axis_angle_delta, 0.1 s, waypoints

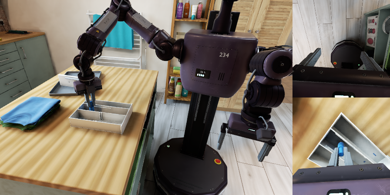R 362 -499 71, 0 0 -100, -84 54 0, 12. L 423 133 93, 0 0 -100, 0 -100 0, 110. Base. Camera 889 -11 500, -81 -32 -50, -38 93 3

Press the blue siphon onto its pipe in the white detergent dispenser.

right position: 0.0 0.0 -1.8; rotation: -0.51 -0.86 -0.04 0.2; gripper: 0.0
left position: 0.0 0.0 0.0; rotation: -0.65 -0.75 0.09 0.1
base: 0.0 0.0 0.0
